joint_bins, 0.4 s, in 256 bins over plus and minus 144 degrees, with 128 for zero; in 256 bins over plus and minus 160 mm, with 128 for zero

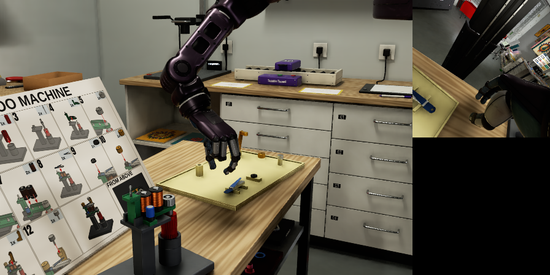R joints 65 48 -108 87 115 -63 -116, 349 -189 98, 0 1 -100, -76 65 1, 25, tips 13 21 104, 20 58 105, 5 58 105, -8 34 55, -18 33 50. Torso joints 889. Base. Camera 435 683 402, -6 -96 -27, -100 7 0

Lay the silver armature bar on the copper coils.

123 134 127 124 129 129 117 79 128 128 128 128 128 128 128 128 128 128 128 128 128 128 128 129 128 128 128
